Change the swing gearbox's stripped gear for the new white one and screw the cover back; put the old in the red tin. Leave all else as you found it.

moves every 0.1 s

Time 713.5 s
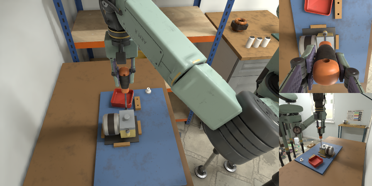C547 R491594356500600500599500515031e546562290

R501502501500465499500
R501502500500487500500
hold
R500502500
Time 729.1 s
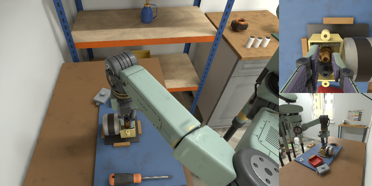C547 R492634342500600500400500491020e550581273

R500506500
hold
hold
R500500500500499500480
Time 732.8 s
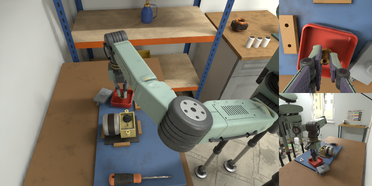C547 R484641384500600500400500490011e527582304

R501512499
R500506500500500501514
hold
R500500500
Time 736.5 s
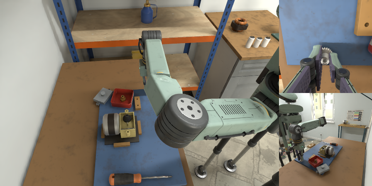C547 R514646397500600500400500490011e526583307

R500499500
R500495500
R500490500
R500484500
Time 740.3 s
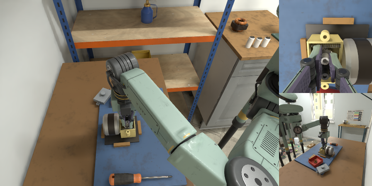C547 R492635342500600500400500490011e548587272

R500502500500500499509
hold
hold
hold
hold
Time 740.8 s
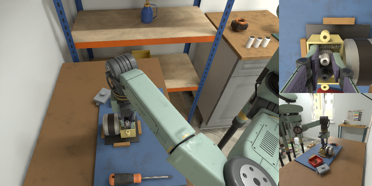C547 R492635342500600500400500490020e547587272

R500493500
R500482500
R499475502500504500500
R496473506500511501500
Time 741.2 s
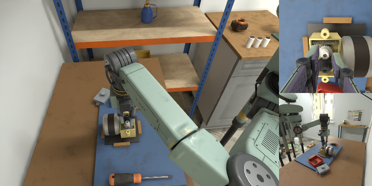C547 R492629343500600500400500492020e547584273

R491478514500522500516
R484489525500535500500
R479498531500543500500
R479503532500545500500e477498530
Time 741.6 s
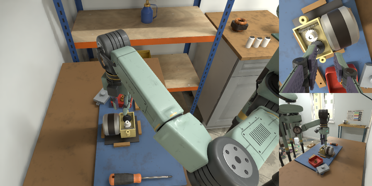C547 R486623352500600500408500538031e539584283

R479504532500546500500e479498531
R479504532500545501500
R479506532500545501500
R479507532500546501500
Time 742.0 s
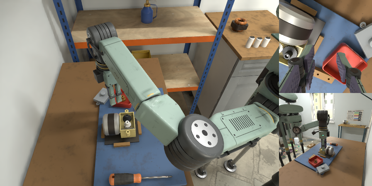C547 R477625366501600500453501588036e530586297

R480507531500546501500
R480508531501545501500e487498532
R479509531501543501500e489496533
R480508530500538501500
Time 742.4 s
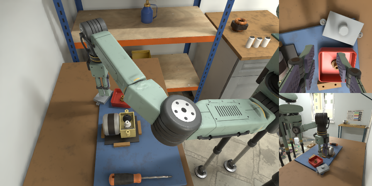C547 R468628380501600500519500598036e523586312

R483509526500528501500
R487508520500513501500
R491506512
hold
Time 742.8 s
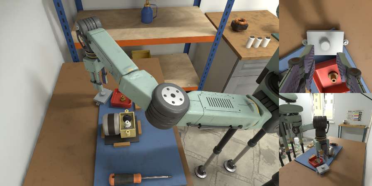C547 R462631389501600499543500590036e520589323

hold
hold
hold
R500513500
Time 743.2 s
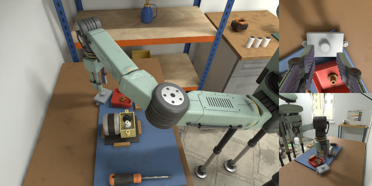C547 R462632389500600500543500590036e520589323

R499526500
R499529499
R500523500
R500514500
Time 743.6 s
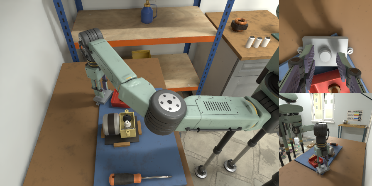C547 R462642389500600499543501590036e520594321

R500507500
hold
hold
R500500500
R500500500500500500474
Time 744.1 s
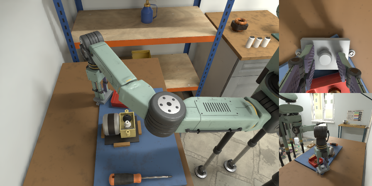C547 R462644389500600500543500590036e520595320

hold
hold
hold
hold
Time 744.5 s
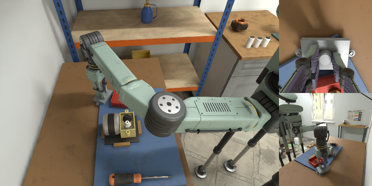C547 R462644389500600500543500590020e519595320

hold
hold
hold
R500498500
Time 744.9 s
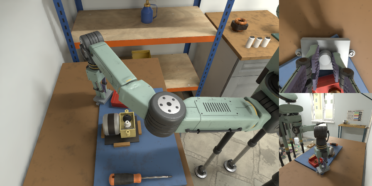C547 R462644389500600500543500590020e519595320

R500494500
R500489500
R500485500
R500486500
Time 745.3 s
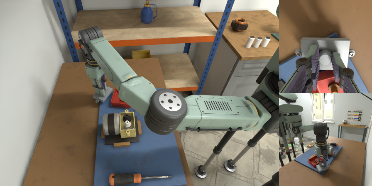C547 R462639389500600500543500590020e520593321

hold
R500499500
hold
hold
R504484494500495500500
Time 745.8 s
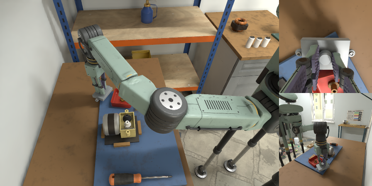C547 R462638389500600500543500590020e520592321

R508469488500490500500
R514465479501488500500
R520472472500487499500
R524478466500487499500
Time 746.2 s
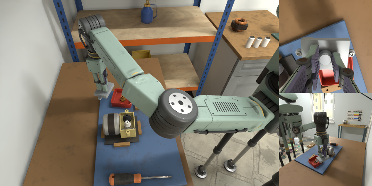C547 R468625380500600500527500596020e524585312

R525483464500487499500
R526488463500487499500
R526491462500487499500
R528494461500487499500
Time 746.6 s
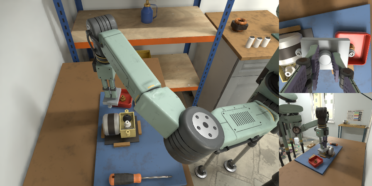C547 R478619364499600500507500600020e532581295

R527496462500488499500
R526501463500489499500
R524504467500491499500
R516507477
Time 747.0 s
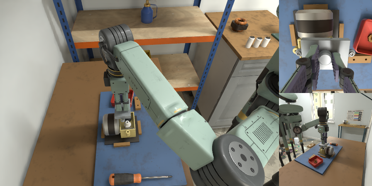C547 R489619349499600500492500600020e543581279

R509508486
R504506495
hold
hold
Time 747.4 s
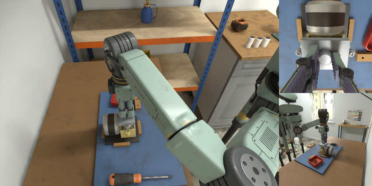C547 R492621345500600500491500600020e545583276

hold
R500507500500499500500
R500513500
R499514500
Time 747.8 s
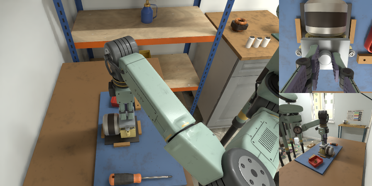C547 R492625345500600500490500599020e545584275

R499510500
R500508500
R501507500
R500506500
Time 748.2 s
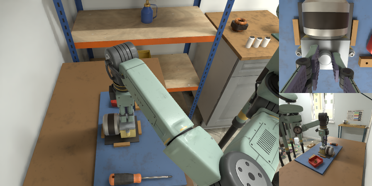C547 R492629345500600500490500599020e545586275

R500504500
hold
hold
R500501500500500500516
hold
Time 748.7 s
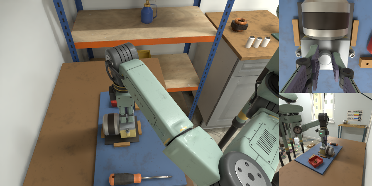C547 R492629345500600500490500599020e545586275

hold
hold
R500500500
hold
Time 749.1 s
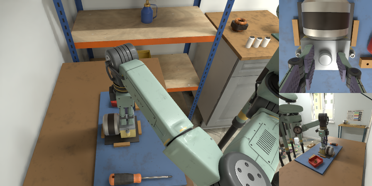C547 R492629345500600500490500599036e545587275

R500494500
R500482499500500499500
R500477487498500496508
R501482468496500491500e507487499
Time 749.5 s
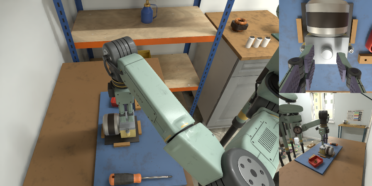C547 R492623343502600499490501599036e545584276

R500489453495500488500e513480497
R500496447495500487500e512484496
R501501447494500487500e507493497
R501506447494500487500e506490500
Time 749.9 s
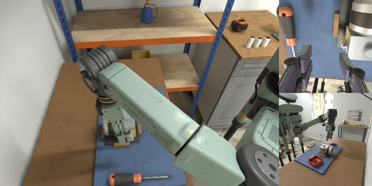C547 R492621322521597491491511599044e550578274

R500510451494500488500e504492501
R500512456495500490500e501499499
R500515468496500493500e500503498
R500515482
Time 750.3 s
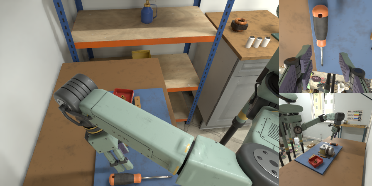C547 R492626303535592485493518598044e551577273

R500510493
R500505498
hold
hold
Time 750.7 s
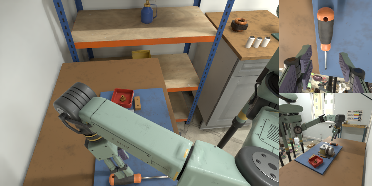C547 R492628301536592484493519598044e551578273

hold
R500514497
R500528495
R500533494
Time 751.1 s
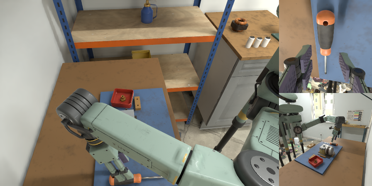C547 R492634300535592484493519598044e551581271

R500529494
R500523495500501500500
R501520496e501501499
R500513498e503493501
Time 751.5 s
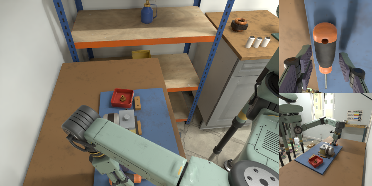C547 R492645298536592484494519598044e552585269

R500505499e502492502
R500501500e501495501
hold
hold
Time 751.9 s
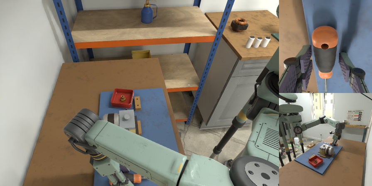C547 R492647298535592484494519598044e552583270

R500500500500500500476
hold
hold
hold
